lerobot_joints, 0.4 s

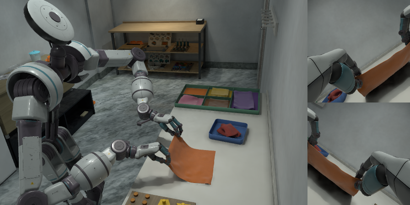R joints 23 41 -45 126 -31 -50 67, 602 -94 107, 63 10 -77, 76 13 64, 0, tips 23 53 152, 31 69 153, 6 60 153. L joints 83 59 -114 122 -40 -54 115, 625 149 107, 61 -21 -76, -72 24 -65, 0, tips 20 -51 151, 30 -69 154, 6 -67 153. Torso joints 530. Base. Camera 832 -1210 1024, -21 87 -45, 98 20 -7
{"right_j1.pos": 22.9, "right_j2.pos": 40.7, "right_j3.pos": -44.7, "right_j4.pos": 125.6, "right_j5.pos": -31.2, "right_j6.pos": -50.3, "right_j7.pos": 67.3, "right_grip.pos": 0, "right_thumb_x.pos": 22.9, "right_thumb_y.pos": 52.5, "right_thumb_z.pos": 151.5, "right_index_x.pos": 31.1, "right_index_y.pos": 68.7, "right_index_z.pos": 153.4, "right_middle_x.pos": 5.7, "right_middle_y.pos": 60.5, "right_middle_z.pos": 152.6, "left_j1.pos": 83.2, "left_j2.pos": 58.8, "left_j3.pos": -113.9, "left_j4.pos": 122.0, "left_j5.pos": -40.0, "left_j6.pos": -54.5, "left_j7.pos": 115.1, "left_grip.pos": 0, "left_thumb_x.pos": 20.4, "left_thumb_y.pos": -51.4, "left_thumb_z.pos": 151.3, "left_index_x.pos": 29.7, "left_index_y.pos": -69.1, "left_index_z.pos": 154.3, "left_middle_x.pos": 5.7, "left_middle_y.pos": -67.0, "left_middle_z.pos": 152.8, "t1.pos": 530.1, "forward.pos": 0.0, "left.pos": 0.0, "turn_left.pos": 0.0}

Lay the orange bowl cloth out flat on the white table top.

{"right_j1.pos": 14.7, "right_j2.pos": 39.6, "right_j3.pos": -44.2, "right_j4.pos": 125.4, "right_j5.pos": -44.5, "right_j6.pos": -47.3, "right_j7.pos": 73.8, "right_grip.pos": 0, "right_thumb_x.pos": 25.3, "right_thumb_y.pos": 76.8, "right_thumb_z.pos": 139.8, "right_index_x.pos": 29.0, "right_index_y.pos": 53.1, "right_index_z.pos": 147.1, "right_middle_x.pos": 7.0, "right_middle_y.pos": 53.3, "right_middle_z.pos": 149.1, "left_j1.pos": 77.5, "left_j2.pos": 59.5, "left_j3.pos": -115.6, "left_j4.pos": 122.3, "left_j5.pos": -50.7, "left_j6.pos": -58.8, "left_j7.pos": 119.4, "left_grip.pos": 0, "left_thumb_x.pos": 22.3, "left_thumb_y.pos": -57.7, "left_thumb_z.pos": 149.2, "left_index_x.pos": 29.2, "left_index_y.pos": -62.9, "left_index_z.pos": 152.0, "left_middle_x.pos": 5.8, "left_middle_y.pos": -66.8, "left_middle_z.pos": 153.1, "t1.pos": 529.3, "forward.pos": 0.1, "left.pos": 0.1, "turn_left.pos": 0.0}
